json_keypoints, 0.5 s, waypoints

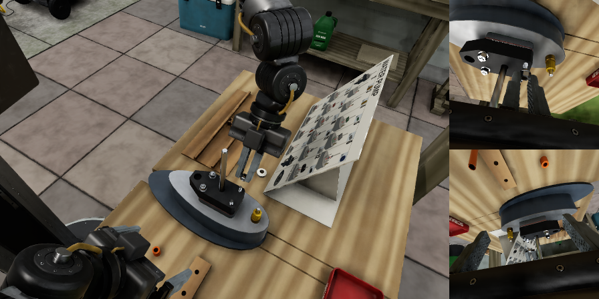R 466 -7 991, 17 56 -81, -96 29 0, 110. L 553 213 974, -8 -46 -88, 98 -17 0, 12. Base. Camera 602 -128 1468, -18 61 -77, 94 34 5
{"right": {"points": [444.7, -74.7, 1088.5, 527.6, -26.2, 991.7, 403.7, 11.8, 991.3]}, "left": {"points": [562.7, 268.7, 1080.2, 568.7, 210.4, 974.3, 537.1, 216.0, 974.2]}, "base": [0.0, 0.0, 0.000]}

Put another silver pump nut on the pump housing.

{"right": {"points": [445.0, -74.6, 1088.8, 527.8, -26.1, 991.9, 403.9, 11.9, 991.7]}, "left": {"points": [560.7, 255.1, 1068.4, 560.9, 197.7, 962.6, 541.2, 201.2, 962.5]}}
